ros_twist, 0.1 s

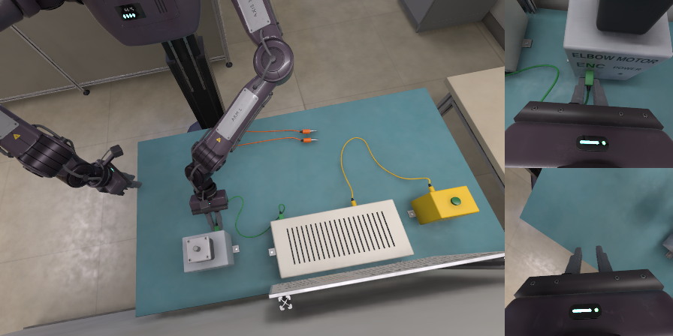R 456 -195 143, -17 20 -97, 77 64 0, 27. L 628 39 53, 64 0 -77, -1 -100 0, 15. Base. Camera 789 204 873, -38 -2 -92, 16 98 -9

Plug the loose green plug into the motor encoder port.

right_twist: {linear: {x: 0.000, y: 0.000, z: 0.000}, angular: {x: 0.00, y: 0.00, z: 0.00}}
right_gripper: {position: 0.027}
left_twist: {linear: {x: 0.001, y: -0.001, z: 0.008}, angular: {x: -0.01, y: 0.05, z: 0.01}}
left_gripper: {position: 0.029}
cmd_vel: {linear: {x: 0.000, y: 0.000}, angular: {z: 0.00}}
